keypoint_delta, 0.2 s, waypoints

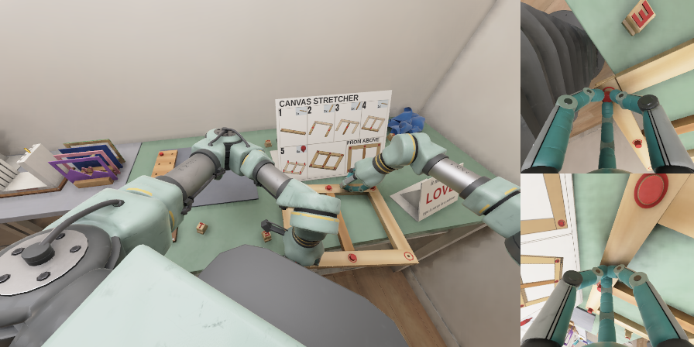R 305 536 422, -30 92 24, -20 18 -96, 0, tips 0 -6 146, 4 3 146, -6 2 147. L 96 528 168, 1 100 0, -9 0 100, 10, tips 0 13 146, 12 -7 146, -11 -6 146. Base. Head 27 48. Camera 1418, 0 75 67, 100 0 0

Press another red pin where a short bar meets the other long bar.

R499509501510492544491509451t500529478i465479463m537480462 L501501504500500492498500511t501488494i482511488m515507491 B500499500 E499499
